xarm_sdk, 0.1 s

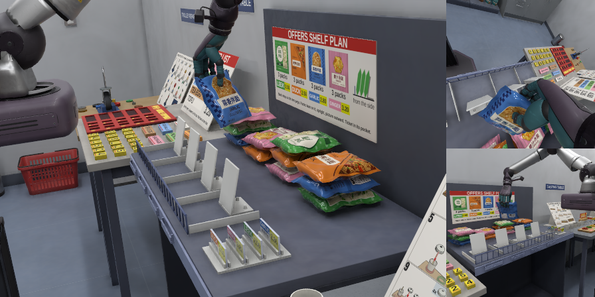R 525 216 264, 15 -19 -97, -55 80 -24, 30, tips 16 28 124, 21 72 125, 4 73 125, -13 74 121, -28 76 109. Base. Camera 125 -1167 527, 27 92 -30, 95 -31 -8
arm.set_servo_cartesian([524.8, 216.4, 263.7, -166.3, 0.8, -145.0])
arm.set_gripper_position(263)
arm.move_thumb(15.6, 28.2, 123.6)
arm.move_index(20.7, 72.3, 125.3)
arm.move_middle(3.7, 73.5, 124.7)
arm.move_ring(-12.7, 74.4, 121.1)
arm.move_little(-27.6, 76.2, 109.2)
base.move(0.0, 0.0, 0.0)

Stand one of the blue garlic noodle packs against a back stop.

arm.set_servo_cartesian([513.6, 209.1, 261.6, -170.2, 1.1, -163.1])
arm.set_gripper_position(130)
arm.move_thumb(16.9, 57.2, 112.5)
arm.move_index(20.3, 53.3, 120.2)
arm.move_middle(4.1, 66.6, 122.8)
arm.move_ring(-12.4, 72.5, 121.1)
arm.move_little(-27.5, 75.2, 109.2)
